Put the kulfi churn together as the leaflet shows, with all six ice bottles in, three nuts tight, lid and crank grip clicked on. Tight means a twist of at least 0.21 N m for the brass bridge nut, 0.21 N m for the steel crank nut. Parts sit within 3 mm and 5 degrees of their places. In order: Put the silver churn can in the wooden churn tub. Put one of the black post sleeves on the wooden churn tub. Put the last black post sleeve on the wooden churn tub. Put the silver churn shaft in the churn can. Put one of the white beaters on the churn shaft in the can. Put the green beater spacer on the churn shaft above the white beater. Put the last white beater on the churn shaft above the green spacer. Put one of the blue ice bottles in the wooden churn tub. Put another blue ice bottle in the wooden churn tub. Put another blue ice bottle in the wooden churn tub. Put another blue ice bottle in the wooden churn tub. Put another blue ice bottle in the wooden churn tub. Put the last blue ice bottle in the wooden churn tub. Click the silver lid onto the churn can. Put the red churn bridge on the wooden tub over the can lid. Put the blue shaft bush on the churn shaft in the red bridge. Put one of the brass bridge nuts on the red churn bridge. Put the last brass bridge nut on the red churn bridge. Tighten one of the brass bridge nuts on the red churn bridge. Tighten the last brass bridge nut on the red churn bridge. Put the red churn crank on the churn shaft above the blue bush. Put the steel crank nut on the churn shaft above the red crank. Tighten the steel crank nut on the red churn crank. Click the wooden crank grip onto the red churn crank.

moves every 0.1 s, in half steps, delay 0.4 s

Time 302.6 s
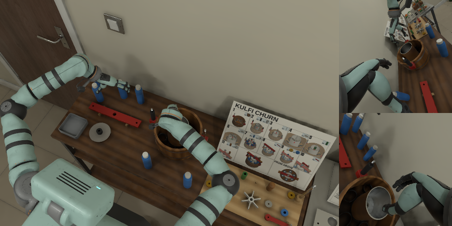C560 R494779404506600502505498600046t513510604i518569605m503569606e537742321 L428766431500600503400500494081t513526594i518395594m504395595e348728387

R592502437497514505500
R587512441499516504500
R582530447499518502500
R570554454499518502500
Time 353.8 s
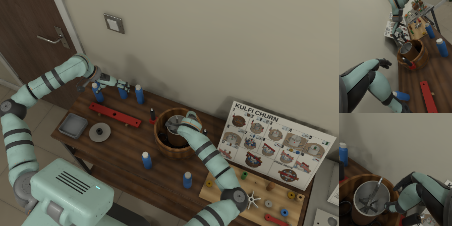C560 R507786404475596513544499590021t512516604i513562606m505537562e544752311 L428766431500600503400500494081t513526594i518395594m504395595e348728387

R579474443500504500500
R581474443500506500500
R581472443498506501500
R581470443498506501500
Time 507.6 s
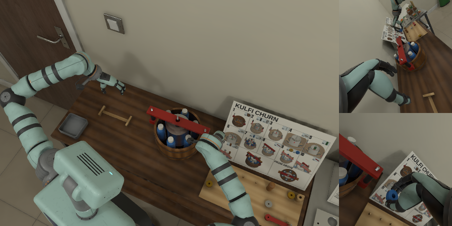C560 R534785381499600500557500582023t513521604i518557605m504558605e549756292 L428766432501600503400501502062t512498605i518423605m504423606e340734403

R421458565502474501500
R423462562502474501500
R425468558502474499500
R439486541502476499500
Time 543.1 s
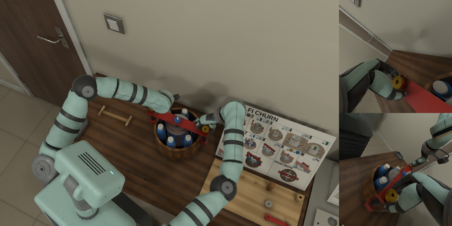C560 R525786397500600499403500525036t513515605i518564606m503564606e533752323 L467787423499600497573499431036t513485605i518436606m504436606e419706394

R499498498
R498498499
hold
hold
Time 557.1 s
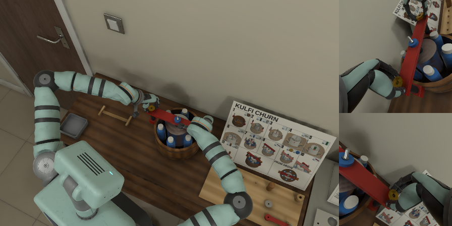C560 R526787397497600500559502581023t512521604i518557605m504557605e543743307 L467788424498600502410499457023t513479604i518443606m504443605e376721413

R499496496498602499500 L498498499499598498500
R496500495498592499500e404470564 L499498498499590498500t501486496i499513496e572546510
R496498495498572499500t502515496e405466551 L499498498500570500500t500487497e564544506
R497494497499536498500t501517495i499487496 L499498498500536500500m501505499
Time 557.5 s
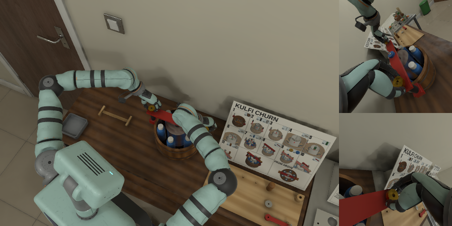C560 R526787396498600502599502512023t513522604i519557606m503557605e531732322 L468788424500600503406499534023t513479604i518443606m503443605e374734417

Rt501519495i498486496m500494499
L499498496
R499496496500500500500t501518495m501494498
Rt501516495i499487496m501495498 Lt499487497i500512497m500504499
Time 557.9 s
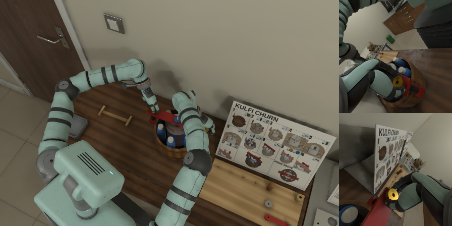C560 R525787396500600502588501453023t514522604i519557605m503556605e511724334 L468788423503600502441500580023t514478604i518443606m503443605e386743419

R496496495500494500500t501509498i500493498m500497499 L499498498501494502500t500493498i500507498m500502499
R497496497498480501500t500501500i500499500m499500500 L499498498499482502500t500499500i500501500m500501500e492514500
R499496496498456501500t500499500i500501500m500501500 L498498499498458501500t501501500i499499500m500499500
R499496496500424500500t499498500i500501500m500502500 L498498499500424500500t501501500i499498500m500498500
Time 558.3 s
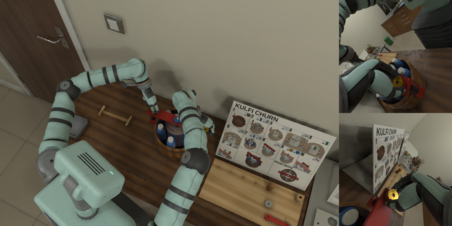C560 R525787396500600502587501451022t514522604i518558605m503556605e510723335 L468788423503600502442500581023t513479604i518443606m504443605e387744419

R499498496500400500500t499498500i500502500m500502500 L499498496502402499500t501502500i499498500m500498500
R499496496501392502500t499498500i500502500m500503500 L499496496502396499500t500503500i500498500m500498500
R499496496501392502500t499495500i500505500m500505500 L499494498499396498500t500505500i500495499m500495499
R501498498501392502500m501505500 L501494498499396498500m500495499
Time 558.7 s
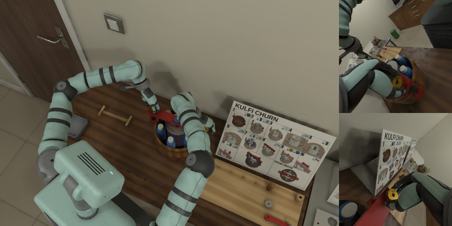C560 R525787396500600501597501475026t515520605i518560606m503558606e513722332 L468788423501600502424500565026t513480604i518441606m503442606e384745420

R501500498501390502500t499497500i500502500m501503500 L501496496500394500500m500497500
R503500495502392501500i500499500 L501494496502394499500i501500500
R503498495501392502500 L501494498502394499500t499500500i500501500m500501500
R501496498501390502500 L499496498502394499500
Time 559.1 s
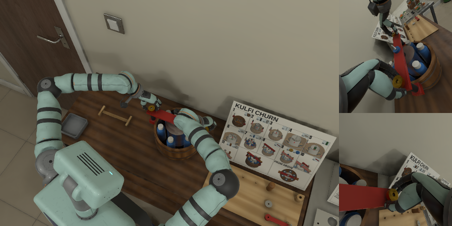C560 R525786396499600500584501554033t514517605i518564606m503562606e531724318 L467788424499600502400499492034t513484604i517437605m503438605e371737417

R502498499501392502500 L499496498502394499500
R502498499501392502500 L501496498502394501500e603448476
R502498499501392504500 L501496498503394503500
R500498500501392504500 L499496498503394503500e607448454
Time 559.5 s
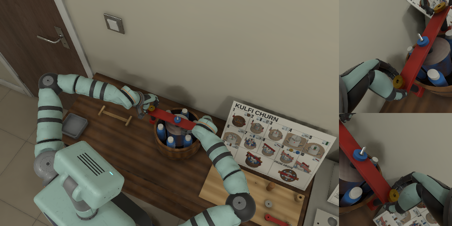C560 R525786396499600498517502599036t513515605i518564606m503564606e543735304 L467788424498600500437498422037t513485604i518436605m503436605e377729416

R498500499499390502500 L498496499502394501500
R496496499498392501500e432522601 L497498497501394504500e612450421
R493496498500412500500e428516594 L498496499501414502500e604450409
R494500495500454500500 L500490500504454499500
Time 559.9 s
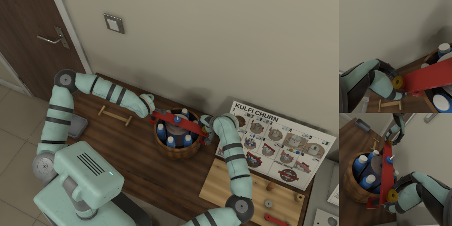C560 R525786397500600498439502579036t513515605i518564606m503564606e544747305 L467788423498600498512498401036t512485604i517436605m503436605e396718411

Lt501500500
R495498497
hold
hold
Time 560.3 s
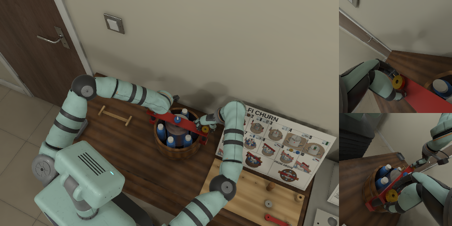C560 R525786397500600500402500521036t513515605i518564606m503564606e533752323 L467788423499600498572499431036t512485604i517436605m503436605e418707396

Rt500506500i500493500m500494500 L498498499499502502500t500495500i500504500m500505500
R498496499498502501500
R498496499498504501500i500493500m500494500e490508509 L498496499500504500500i500504500
R497496497500506500500i500497500m500498500e497514503 L498496499500506500500t500496500i500504500m500505500
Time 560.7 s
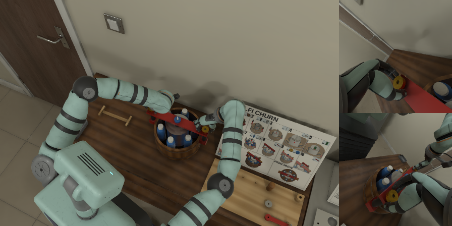C560 R525786397500600499402501519036t513515605i518564606m503564606e531752324 L467788423499600498573500432036t512485604i517436605m503436605e420706394

R497498497500512500500t500509498i499492498m500497499 L498498499500512500500t500501500i500504500
R498498499500524500500t502518495i499487496m500495498 L498498499500524500500i500504500
R498496499500558500500t502520494i499485495m500494497 L498498499500556500500t501488497i500506499m500502499
R497496497499592498500t502514496i499489497m500497499 L498498501500588500500t502475492i500514496m500506497
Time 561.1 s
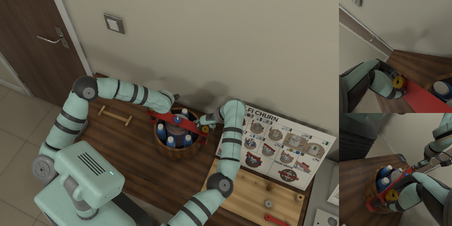C560 R525786397500600498402500521026t513519605i518558606m504558606e531753325 L467788423498600498572500430028t512481604i517440605m503441605e419706394

R499498496502606499500 L498496499500602500500t503468487i499519493m500509496
R499498498502608499500t502515496 L498496499499604498500t503471489i499518494
R498498499502610501500i500488496m500496498 L498496499499606498500i499519493m501509497
R498498499502610501500t502516496i500487496 L498496499499606498500t502475491i500518494m501508497
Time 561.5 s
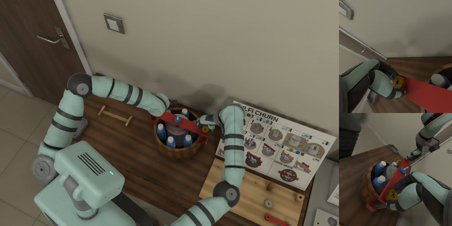C560 R525787397500600497415502552023t513521604i518557606m503557605e536756319 L467788424497600498546500411024t513480604i518443605m503444605e415705397

R498498499500608500500t502515496i499488496 L497496497498606499500t502478493i500515496m501507498
R497496497500608500500 L497496497498606499500t501482495i500512496m501506498
R497496497502606499500 L497498497499604498500t501485496i500511497m501505498e439540514
R497496497502606499500t504517495i499487496m501495499 L499498496499602498500t501489497i500509498m500504499e458542512
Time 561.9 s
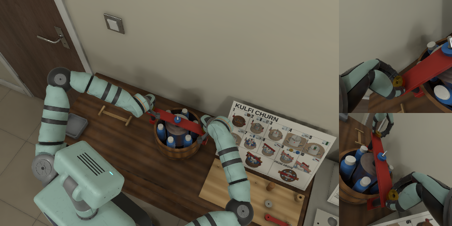C560 R525787397499600498481501598023t512521604i518557606m503557605e545753304 L467788424496600501468500405022t513478604i517442605m503445605e394711408

R499496496499606498500t504518495i500486496 L499496496499600498500i500508498e477562519
R497496497498604499500e439450574 L498496499498600499500i500510497
R497496497498606499500i499485495m500494498 L498498499498602499500t501487497i500511497m501506498
R499496496498608499500t504517495 L499496496498606499500t501486496i499513496
